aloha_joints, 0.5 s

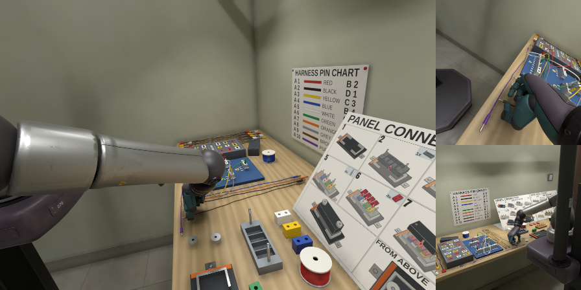R joints 54 79 64 96 -37 61 -76, 435 18 7, -23 -3 -97, -12 99 0, 5, tips 18 32 107, 18 61 108, 7 43 74, -10 40 66, -22 39 59. Torso joints 662. Base. Camera 482 -495 405, 13 93 -35, 98 -18 -12
[0.945, 1.385, 1.119, 1.682, -0.645, 1.067, -1.333, 0.05, 0.018, 0.032, 0.107, 0.018, 0.061, 0.108, 0.007, 0.043, 0.074, -0.010, 0.040, 0.066, -0.022, 0.039, 0.059, 0.662, 0.000, 0.000, 0.000]

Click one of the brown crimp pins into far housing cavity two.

[0.935, 1.412, 1.092, 1.671, -0.662, 1.046, -1.346, 0.05, 0.018, 0.032, 0.107, 0.018, 0.061, 0.108, 0.007, 0.044, 0.075, -0.010, 0.040, 0.066, -0.021, 0.038, 0.059, 0.662, 0.000, 0.000, 0.000]
